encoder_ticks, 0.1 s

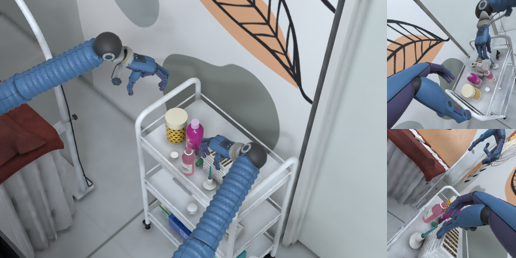R joints 50 12 -26 57 79 -83 -73, 886 -84 886, 2 30 -95, 2 95 30, 45, tips 15 9 144, 24 70 142, 6 69 142, -9 31 71. L joints 56 31 -39 95 51 -82 9, 833 172 1093, 3 1 -100, -86 52 -2, 85, tips 15 9 142, 24 -91 142, 6 -91 142, -9 -32 71. Torso joints 480. Camera -32 -867 2623, 44 42 -79, 70 -72 1
2612,2186,1756,2693,2952,1103,1212,45,15,9,144,24,70,142,6,69,142,-9,31,71,2682,2398,1606,3125,2629,1112,2147,85,15,9,142,24,-91,142,6,-91,142,-9,-32,71,480

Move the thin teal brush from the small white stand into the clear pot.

2628,2177,1750,2647,2965,1075,1159,30,15,21,144,24,62,142,6,64,142,-9,31,70,2670,2391,1597,3105,2641,1142,2095,80,15,7,142,24,-87,142,7,-87,142,-9,-31,71,480
